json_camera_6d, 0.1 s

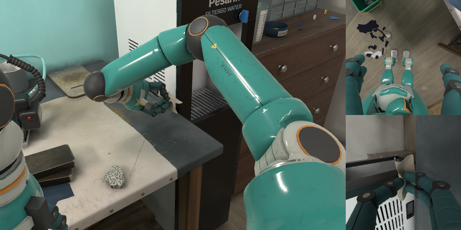R -24 -43 993, 67 11 73, -39 89 22, 0, tips 0 -7 144, 12 9 145, -12 8 145. L -156 185 373, 0 84 55, 14 -54 83, 126, tips 0 75 145, 12 -74 147, -12 -74 147. Camera 580, 0 -84 -55
{"right": {"position": [-0.024, -0.043, 0.993], "rotation": [0.626, 0.439, -0.644, -0.395, 0.891, 0.224], "gripper": 0.000, "thumb": [0.000, -0.007, 0.144], "index": [0.012, 0.009, 0.145], "middle": [-0.012, 0.008, 0.145]}, "left": {"position": [-0.156, 0.185, 0.373], "rotation": [-0.991, -0.077, 0.112, 0.136, -0.541, 0.830], "gripper": 0.126, "thumb": [0.000, 0.075, 0.145], "index": [0.012, -0.074, 0.147], "middle": [-0.012, -0.074, 0.147]}}

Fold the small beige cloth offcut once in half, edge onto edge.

{"right": {"position": [-0.027, -0.040, 0.993], "rotation": [0.626, 0.439, -0.644, -0.398, 0.891, 0.220], "gripper": 0.000, "thumb": [0.000, -0.006, 0.143], "index": [0.012, 0.008, 0.144], "middle": [-0.012, 0.008, 0.144]}, "left": {"position": [-0.156, 0.185, 0.373], "rotation": [-0.991, -0.077, 0.112, 0.136, -0.541, 0.830], "gripper": 0.126, "thumb": [0.000, 0.075, 0.145], "index": [0.012, -0.074, 0.147], "middle": [-0.012, -0.074, 0.147]}}
